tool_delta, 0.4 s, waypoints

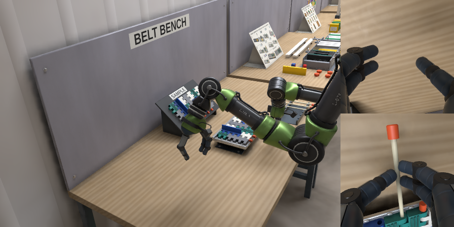R 415 762 1227, -15 97 -21, -56 -26 -78, 1, tips 0 -9 145, 12 9 146, -12 9 146. L 38 619 915, 0 100 1, -87 0 -50, 50, tips 0 34 146, 12 -33 147, -12 -33 147. Base. Camera 1641, -4 45 89, 100 8 0

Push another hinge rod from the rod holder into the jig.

R448500500500500500499t500501500i500499500m500499499 L500500500500500500499t500500500i500500500m500500500 B500500500
